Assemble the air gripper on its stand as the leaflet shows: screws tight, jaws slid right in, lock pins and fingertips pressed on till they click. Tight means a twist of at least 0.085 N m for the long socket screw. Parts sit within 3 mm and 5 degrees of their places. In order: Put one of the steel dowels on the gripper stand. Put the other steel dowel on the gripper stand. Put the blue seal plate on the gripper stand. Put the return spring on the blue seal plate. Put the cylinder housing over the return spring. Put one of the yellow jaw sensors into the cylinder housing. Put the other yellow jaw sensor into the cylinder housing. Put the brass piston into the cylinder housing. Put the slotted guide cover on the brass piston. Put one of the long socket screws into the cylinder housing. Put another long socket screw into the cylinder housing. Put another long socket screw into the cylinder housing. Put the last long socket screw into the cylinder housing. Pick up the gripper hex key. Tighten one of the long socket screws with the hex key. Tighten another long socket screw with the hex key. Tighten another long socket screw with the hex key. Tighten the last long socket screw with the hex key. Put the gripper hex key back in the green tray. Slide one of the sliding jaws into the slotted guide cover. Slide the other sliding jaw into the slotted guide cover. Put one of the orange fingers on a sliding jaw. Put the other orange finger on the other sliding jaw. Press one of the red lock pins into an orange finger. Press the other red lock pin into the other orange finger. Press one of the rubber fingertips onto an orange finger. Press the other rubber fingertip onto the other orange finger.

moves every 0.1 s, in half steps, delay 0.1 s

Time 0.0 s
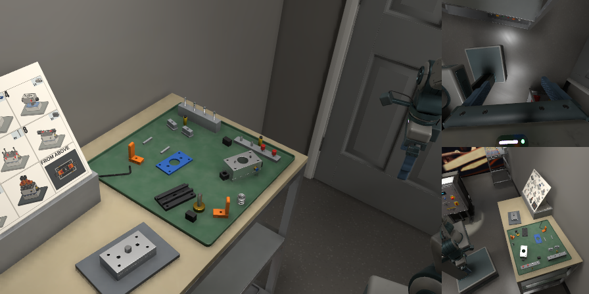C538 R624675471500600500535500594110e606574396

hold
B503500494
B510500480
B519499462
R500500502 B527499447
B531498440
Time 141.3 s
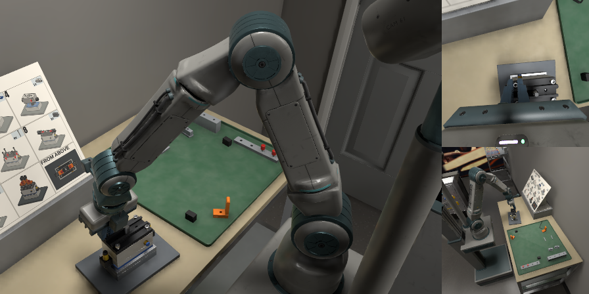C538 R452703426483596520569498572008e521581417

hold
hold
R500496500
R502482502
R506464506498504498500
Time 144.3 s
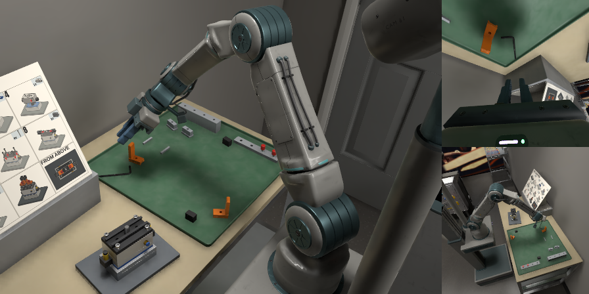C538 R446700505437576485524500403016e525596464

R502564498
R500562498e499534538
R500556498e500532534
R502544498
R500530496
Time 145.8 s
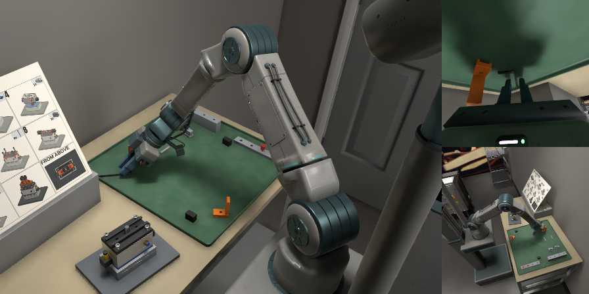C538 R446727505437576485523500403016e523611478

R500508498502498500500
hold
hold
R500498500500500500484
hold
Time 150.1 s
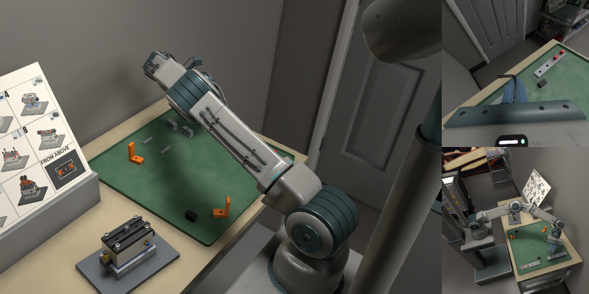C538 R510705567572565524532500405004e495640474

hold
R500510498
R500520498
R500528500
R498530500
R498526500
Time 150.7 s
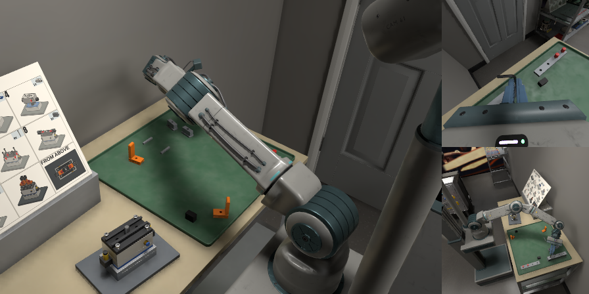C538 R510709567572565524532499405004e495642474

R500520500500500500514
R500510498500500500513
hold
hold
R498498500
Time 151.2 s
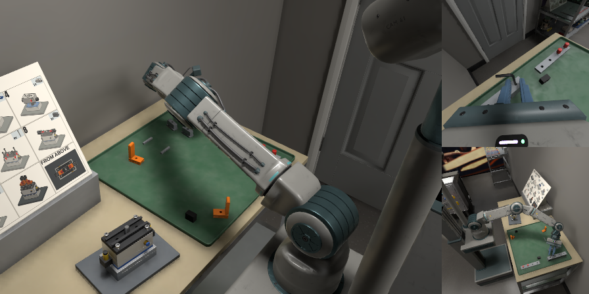C538 R509713567572565524532500405017e494645474

R486488497
R476476494500494504505
R480468501495472516500
R492462505486450525500
R501464508480438531500
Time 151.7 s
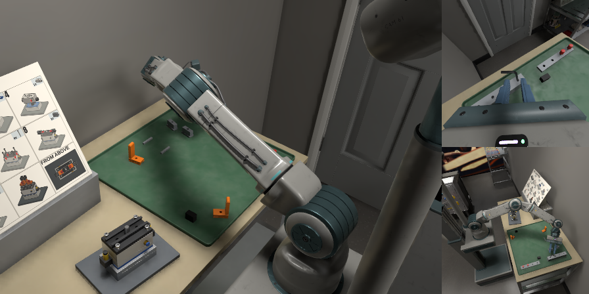C538 R505708567563571532545500411022e494638471

R501472508476432530500
R504480506472430528500
R506484504468430524500
R508490503465430520500
R510496501463430515500
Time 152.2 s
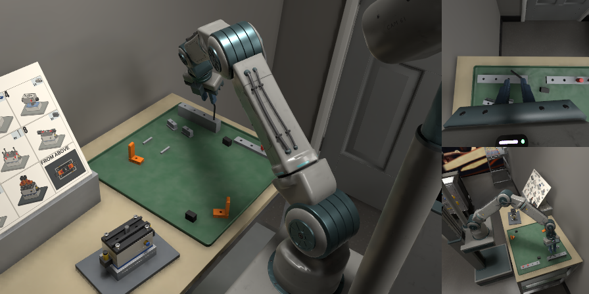C538 R506702568519591537590499456022e515609471

R512502499461430511500
R514504499460430505500
R514508499462438501500
R512512497468448498500
R510514497480464497500
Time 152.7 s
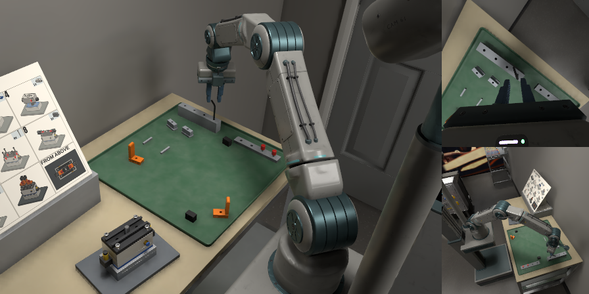C538 R509702568499600508598500517022e538611485

R506512498488480497500
R504508498494492500500
hold
R500500498500500500500
hold
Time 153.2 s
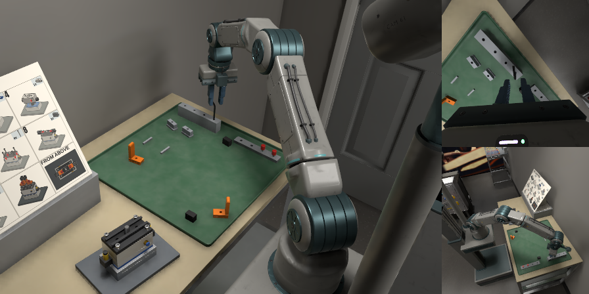C538 R511705567500600500595500531022e540617489

R500502500
R500508502498498498500
R500518502496496498500
R498526502
R500528502498498500500
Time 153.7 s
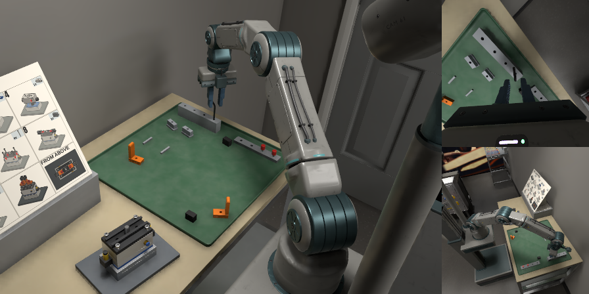C538 R510707568501600498594500533022e539619490

R500522500
R500516500
R500508500
hold
hold
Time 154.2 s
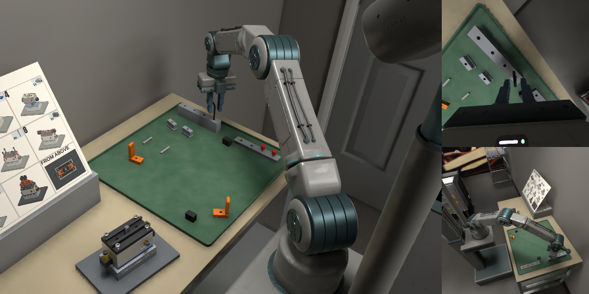C538 R510712568501600497594500533022e539622492

R500500500500500500478
hold
hold
hold
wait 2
R500482500
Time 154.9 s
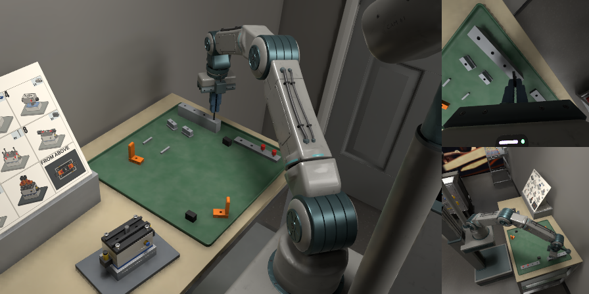C538 R510712568501600497594500533004e539622492

R500464498
R500450498
R500444500
R502430502
R500412500
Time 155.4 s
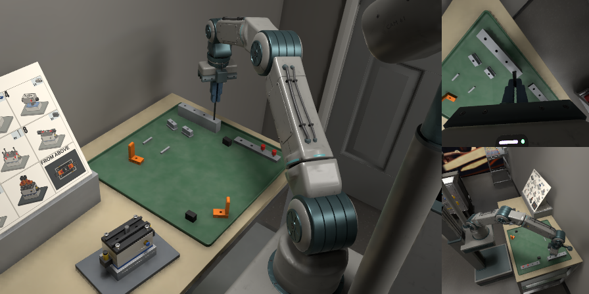C538 R510700568501600497594500533004e539618490

R500394496500496500500
R495390488500488500500
R485418455500460500500
R475454422500430500500e518428445
R471478406500416500500e522428439
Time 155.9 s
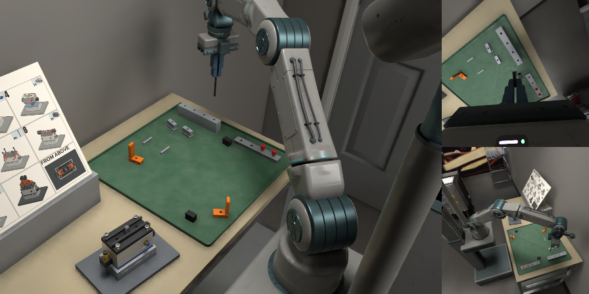C538 R508676561501600498585500553004e540608483

R469492406500412500500e520436441
R467498403500412500500
R467498401500412500500
R467496403498412500500
R465496405498412500500
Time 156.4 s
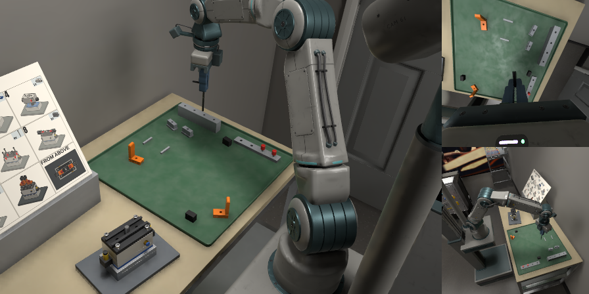C538 R500674535502600500518499598004e546591467

R465500405500412500500
R469502404500410500500
R469502402498412502500
R469502402498412502500
R467500401498412500500
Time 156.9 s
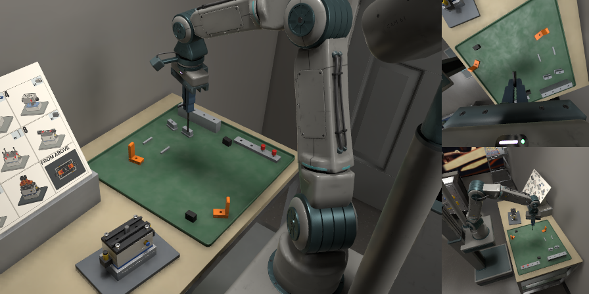C538 R490674508501600501438500579004e549582453

R465500401498412500500
R463500403498412500500e506488468
R465500401498412500500e506490472
R467498403500412500500e504490472
R467498403500412500500
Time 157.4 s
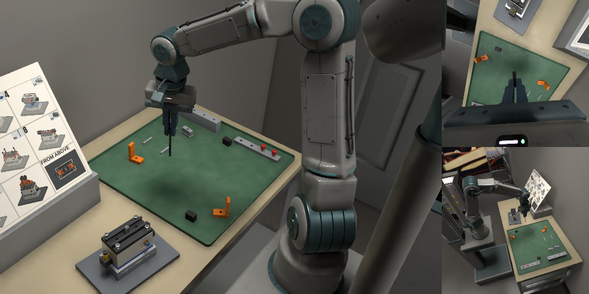C538 R481674481500600501400500506004e550578443

R467498401498412500500
R467500399498412500500
R467500401498412500500
R469500404498412500500
R470506414498420500500
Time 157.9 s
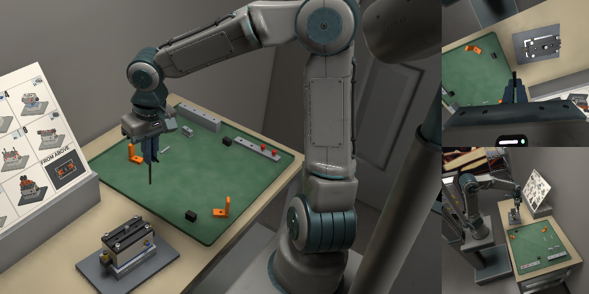C538 R472674454500600501429501430004e550576437

R473516424498432500500
R482528449498454500500
R490536473498476500500
R497534490500490502500
R500526498
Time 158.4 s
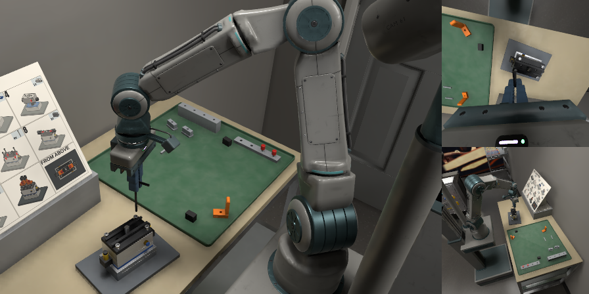C538 R467681439500600500468500405004e544579443

R500512500500500500500
hold
R500500502
hold
hold
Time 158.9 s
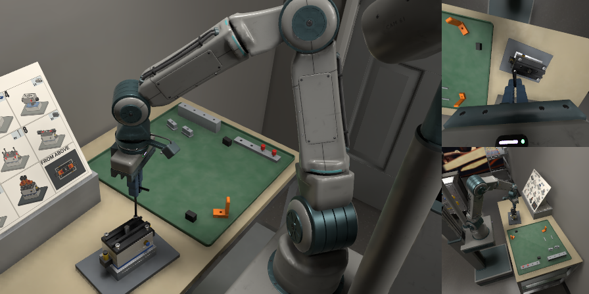C538 R467683439500600500468500405004e543579444

hold
R498504502
R496506502500504500500
R496506502500524500500
R500502502500548500500
R500502500502576500500
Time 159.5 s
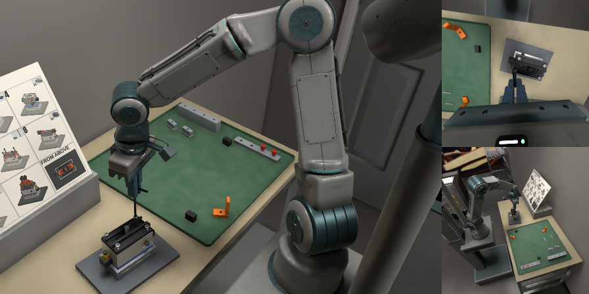C538 R467684440500600500456500410004e542580445

R500504500502600500500
R498504500502610500500
R498504500500614502500
R498504500500616502500
R498502500500618500500
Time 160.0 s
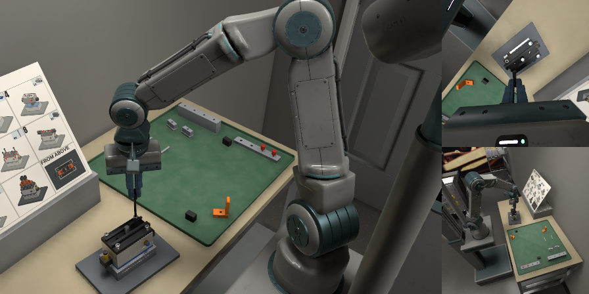C538 R467685440500600500401500485004e540578436

R498502500500618500500
R498502500500618500500
R500502500502618500500
R500502500500618500500
R500502500500618500500
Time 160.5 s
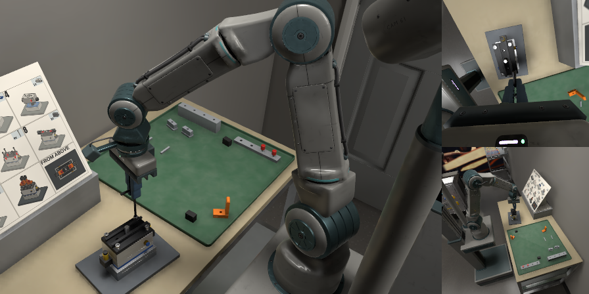C538 R466685440500600500443500582004e538576430

R500502500500618500500
R500502500500618500500
R500502500500620500500
R500502500500620500500
R500502500500618500500
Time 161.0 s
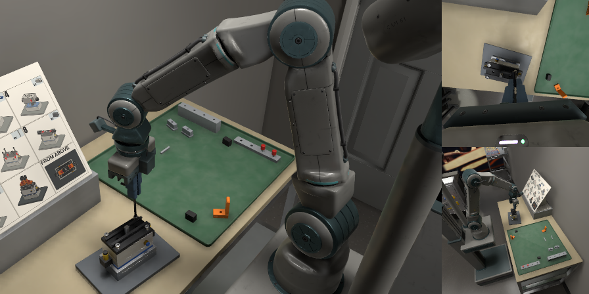C538 R466685440500600500550500587004e537576426

R500502500500618502500
R500502500500618502500
R500502500500618500500
R498502500500618500500
R498502500500618500500
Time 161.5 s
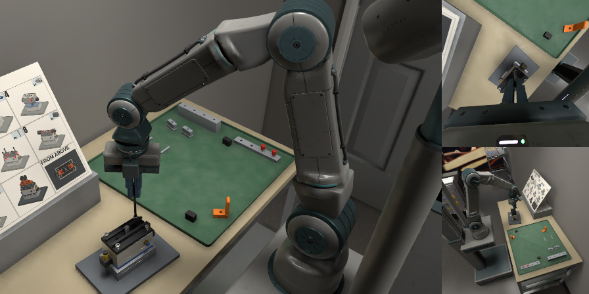C538 R466685440500600500600500493004e536576423

R500502500500618502500
R500502500500620502500
R498502500500620502500
R498502500500618502500e498500500
R498500500500610502500
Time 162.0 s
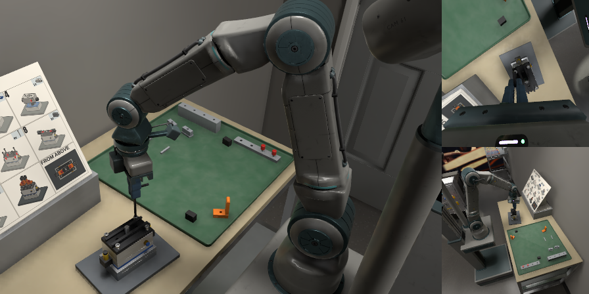C538 R467685440501600500537500407004e536576421

R498496500500570502500
R498492500500516502500
R500490500500454502500
R500490500500406502500
R500496502500386500500
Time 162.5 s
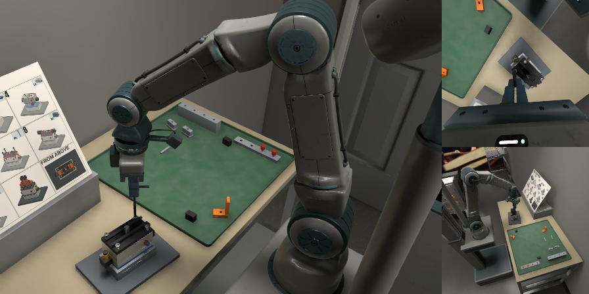C538 R467684440500600500521500402004e536575420

R500500502500382500500
R500500502500382500500
R500498500500382500500
R500498500500380498500
R500500500500380498500
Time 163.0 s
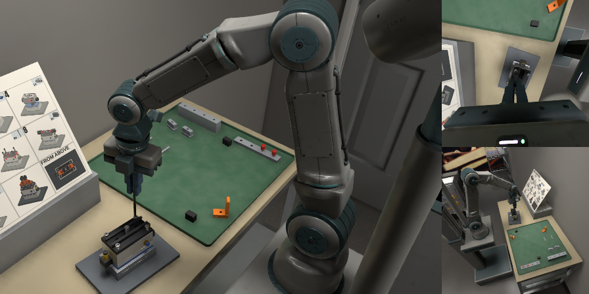C538 R466683440500600500597500476004e537575422

R500500500500382500500
R502500500500382500500
R500500500500382500500
R500500500500382500500
R500500500500382500500
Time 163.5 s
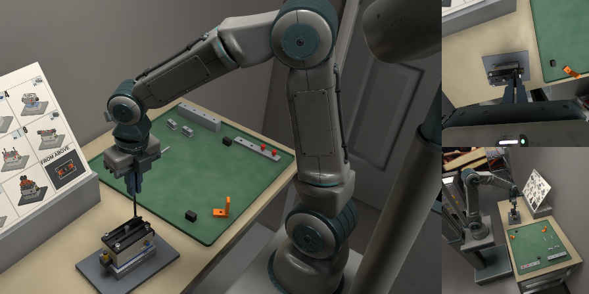C538 R466683440500600500564500577004e538575424

R500500498500380500500
R500500500500380500500
R500500500500382500500e505502518
R502500500500382500500
R502500500500382500500
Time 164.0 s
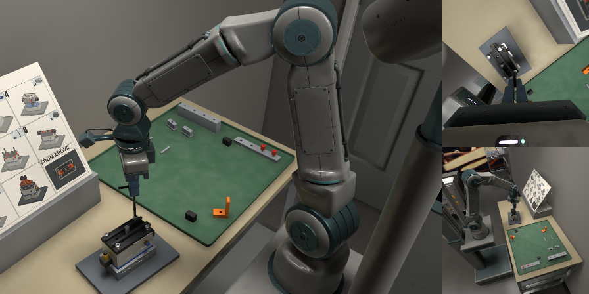C538 R466684440500600500459500591004e538576428

R500500498500382500500
R500500500502382500500
R502500502500380500500
R502500500500380500500
R500500500500382500500
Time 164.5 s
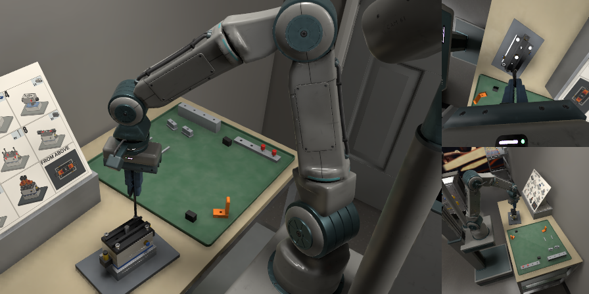C538 R467684440500600500400500502004e539576432

R500500498500390500500
R500500500500432502500
R500500500500476502500
R500498500500496500500
hold
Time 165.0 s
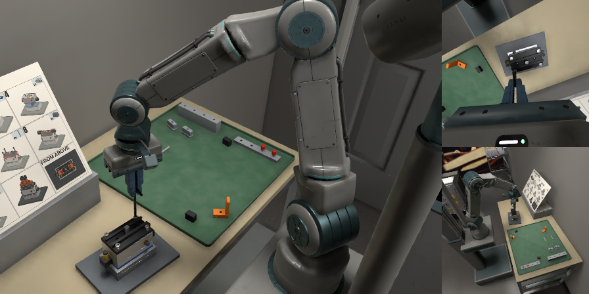C538 R467684440499600500419500442004e541577435

hold
R500504502500512500500
R500508502500526500500
R500510500500552500500
R500508500500580500500
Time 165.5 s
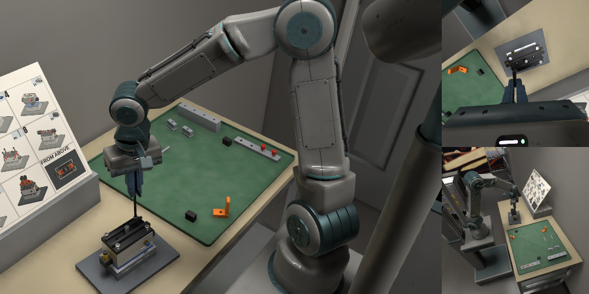C538 R467685440500600500411500454004e540577435

R500508502500600500500
R500508502500614500500
R500508500500620500500
R500502500502618500500
R500502500500618500500
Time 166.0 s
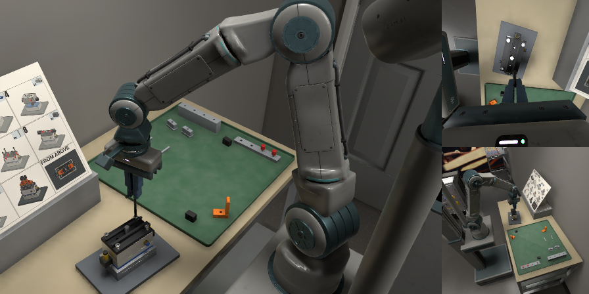C538 R467685440500600500413500550004e538576431

R500502500500620500500
R500502500500620498500
R500502500500618498500
R500502500500618500500
R500502502500618500500
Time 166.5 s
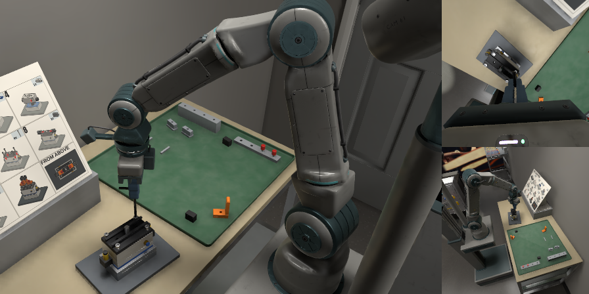C538 R466685440500600500507500600004e537576426

R500502502500618500500
R500502502500620500500
R500502500500620500500
R500502500500618500500
R500502500500618500500
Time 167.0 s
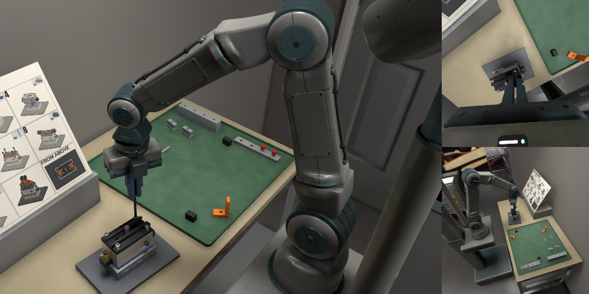C538 R466685440500600500593500537004e536576424

R500502500500620500500
R500502500500620500500
R500502500500618500500
R500502500500618500500e500500498
R500502500500618500500
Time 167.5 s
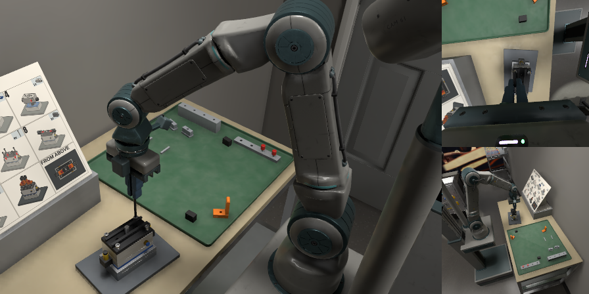C538 R467686440500600500574500432004e536576421

R500502500500618500500
R500500500502610500500
R500496500502570500500
R500490502500518500500
R500488502500454500500
